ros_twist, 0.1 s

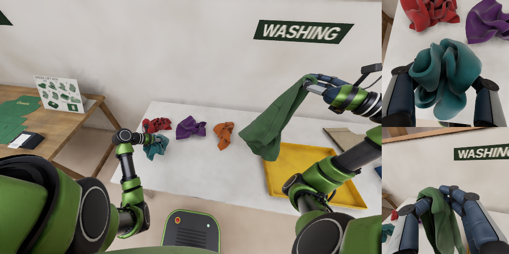R 553 -332 640, 94 28 -17, 29 -96 0, 0, tips 0 -15 143, 12 -3 144, -12 -4 145. L 516 307 181, 50 1 -87, 9 -100 4, 40, tips 0 30 146, 12 -27 147, -12 -28 147. Base. Head 8 52. Camera 108 9 889, 61 9 -79, 14 -99 0

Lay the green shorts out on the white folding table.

right_twist: {linear: {x: 0.000, y: 0.000, z: 0.000}, angular: {x: 0.00, y: 0.00, z: 0.00}}
right_gripper: {position: 0.000}
right_thumb: {thumb_x: 0.000, thumb_y: 0.000, thumb_z: 0.000}
right_index: {index_x: 0.000, index_y: 0.000, index_z: 0.000}
right_middle: {middle_x: 0.000, middle_y: 0.000, middle_z: 0.000}
left_twist: {linear: {x: -0.010, y: 0.036, z: -0.009}, angular: {x: 0.00, y: 0.00, z: 0.00}}
left_gripper: {position: 0.038}
left_thumb: {thumb_x: 0.000, thumb_y: 0.000, thumb_z: 0.000}
left_index: {index_x: 0.000, index_y: 0.000, index_z: 0.000}
left_middle: {middle_x: 0.000, middle_y: 0.000, middle_z: 0.000}
cmd_vel: {linear: {x: 0.000, y: 0.000}, angular: {z: 0.00}}
head: {pan: 0.00, tilt: 0.00}
